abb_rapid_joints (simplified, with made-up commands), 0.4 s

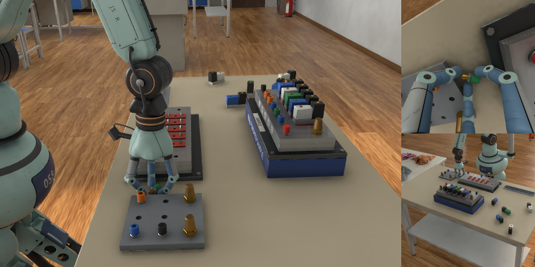R joints 20 24 126 0 24 -53, 325 -142 835, -6 -4 -100, 83 55 -7, 28, tips 0 -22 147, 19 11 146, -19 11 146. Torso joints 255. Base. Camera 381 -812 1294, 7 89 -44, 100 -9 -2
MoveAbsJ [19.9,24.2,126.3,-0.3,23.7,-53.0], v10, fine, tool0;
g_MoveTo 27.7;
Set_thumb [0.0,-22.2,146.6];
Set_index [18.7,10.6,145.9];
Set_middle [-19.1,10.8,145.8];
Set_torso [255.1];
Set_base [0.0,0.0,0.0];

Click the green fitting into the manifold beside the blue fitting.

MoveAbsJ [19.9,24.5,126.3,-0.2,23.5,-53.1], v10, fine, tool0;
g_MoveTo 9.4;
Set_thumb [0.0,-13.7,146.5];
Set_index [12.1,7.0,146.9];
Set_middle [-12.7,7.3,146.8];
